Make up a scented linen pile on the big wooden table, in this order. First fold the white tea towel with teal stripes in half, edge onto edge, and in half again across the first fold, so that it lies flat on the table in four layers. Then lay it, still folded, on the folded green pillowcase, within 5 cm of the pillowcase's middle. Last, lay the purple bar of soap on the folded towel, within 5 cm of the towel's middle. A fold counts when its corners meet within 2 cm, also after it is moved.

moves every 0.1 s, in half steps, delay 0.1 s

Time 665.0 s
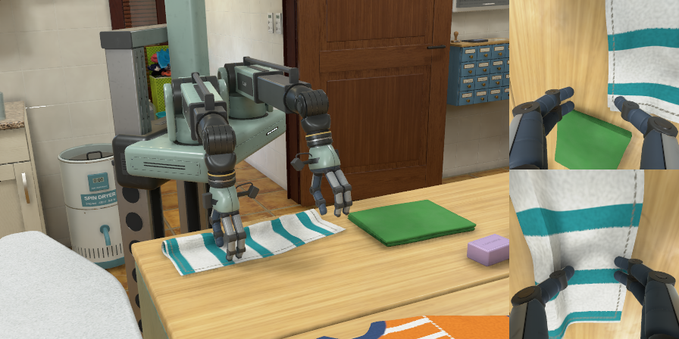C518 R480637535501600499545498411058t500462645i512537647m488537647e475574560 L541627550514595473457531585058t500538645i512463647m488463647e527568591

L502538501
L500528503
L502522501
L502520501
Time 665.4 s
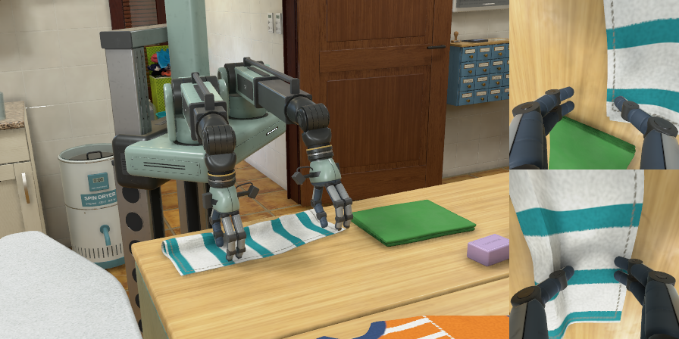C518 R480637535501600499545498411058t500462645i512537647m488537647e475574560 L541632550514595472457531585058t500538645i512463647m488463647e527573591

hold
hold
Ri500500499
hold
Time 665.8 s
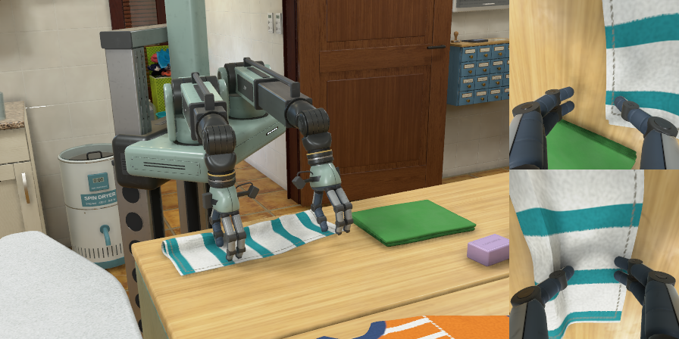C518 R480637535501600499545499411058t500462645i512537646m488537647e475574560 L541634550514595472457531585058t500538645i512463647m488463647e527575591

hold
R500500503502498501500m500501500 L498500506500498500500
R499500504503496502500i500500501 L496500512
R497500508503494502500 L493500520500494500500
R496500512502492501500 L492500526500492500500
R494500515502492501500 L490500532500492500500
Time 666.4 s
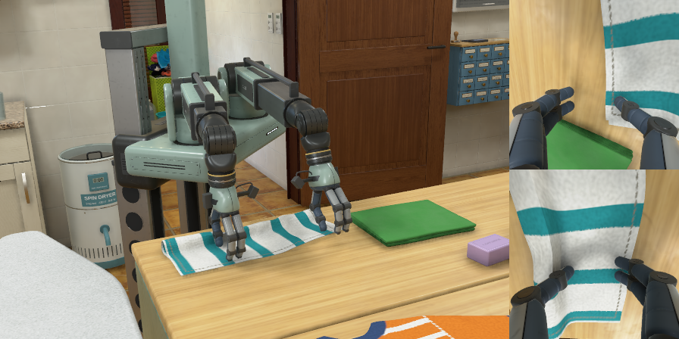C518 R480637535500600500547500412059t500462645i512538647m488538646e475574561 L540634552515595473455531584058t500538645i512463647m488463647e525575594

R493500517502490501500m500499500 L487500535500490500500
R493500517502490501500i500498500 L485500538500490500500
R493502517502488501500m500498500 L485498538500490500500
R493502517500490500500i500497500 L485498538500490500500
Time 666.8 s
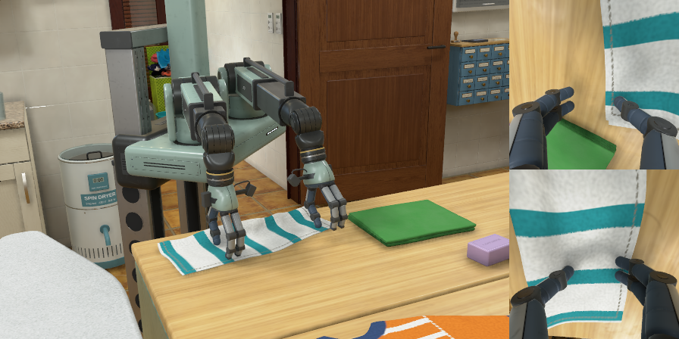C518 R478637538500600500553500415059t500462645i512538647m488538646e474574563 L538634559517595474449531580057t500537645i512463647m488463647e522575600

R493500517502490501500 L487498535500490500500
R493500517502490501500m500498500 L486500534500490500500
R492500514502490501500 L487500532502490501500t500502501
R495500511m500498500 L491500523
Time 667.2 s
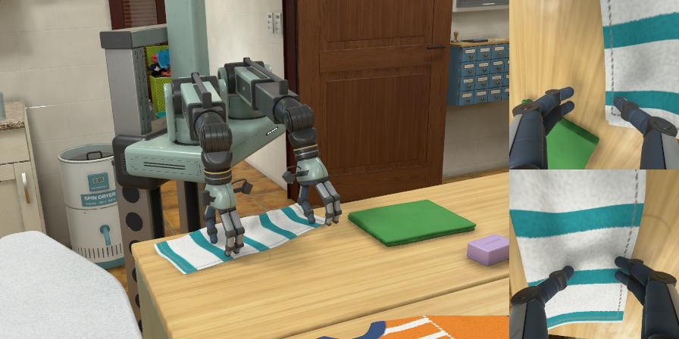C518 R477637541500600500558499419059t500462645i512537647m488538646e473574566 L535634565518595475445531577057t500537645i512463647m488463647e519575605

Rm500498500
Ri500498500
Ri500498500
Lt500503500
L499500502
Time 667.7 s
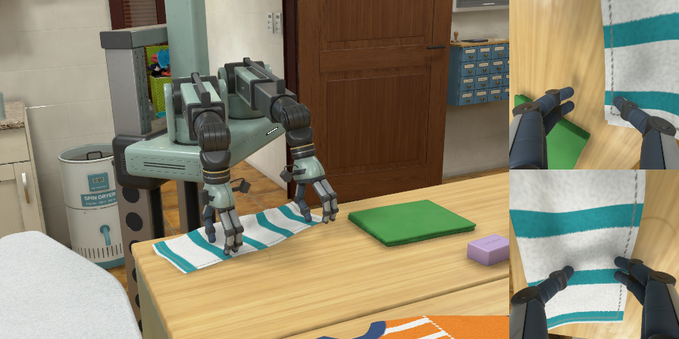C518 R477637541500600500560499420058t500462645i512537647m488537646e472574566 L535634567518595476443530577057t500537646i512463647m488463647e518575606

R498500506503496500500m500498501 L496500509498498499500
R496500509504494498500 L492500519498494499500
R494500513505492496500 L488500528500492500500
R492502514507492493500 L485500531500490500500t500503500
